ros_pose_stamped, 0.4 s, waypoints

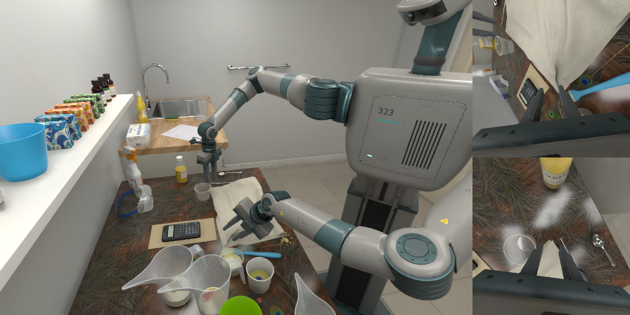R 96 -705 853, -1 0 -100, -100 -3 1, 41. L 331 -419 863, -1 -63 -78, -5 78 -62, 39. Camera 862 -38 1508, -73 -50 -46, -56 83 0
right_pose: {position: {x: 0.0958, y: -0.7045, z: 0.8525}, orientation: {x: 0.719, y: -0.695, z: -0.004, w: 0.001}}
right_gripper: {position: 0.0410}
left_pose: {position: {x: 0.3311, y: -0.4188, z: 0.8634}, orientation: {x: 0.021, y: -0.943, z: 0.331, w: 0.011}}
left_gripper: {position: 0.0385}

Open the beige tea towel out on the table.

right_pose: {position: {x: 0.0920, y: -0.6969, z: 0.9045}, orientation: {x: 0.775, y: -0.632, z: -0.003, w: 0.002}}
right_gripper: {position: 0.0500}
left_pose: {position: {x: 0.3168, y: -0.3874, z: 0.9140}, orientation: {x: 0.131, y: -0.952, z: 0.268, w: 0.069}}
left_gripper: {position: 0.0505}
